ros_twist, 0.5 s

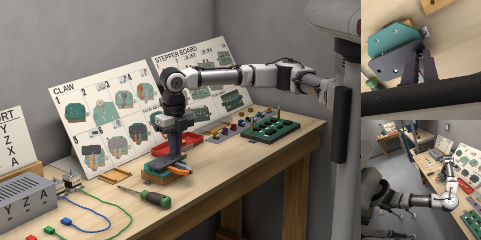R 687 302 74, 0 0 -100, 16 -99 0, 10. Camera -815 1041 796, 84 -42 -35, -46 -89 -3

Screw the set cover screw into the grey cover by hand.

twist: {linear: {x: 0.000, y: 0.000, z: 0.000}, angular: {x: 0.00, y: 0.00, z: -2.25}}
gripper: {position: 0.000}
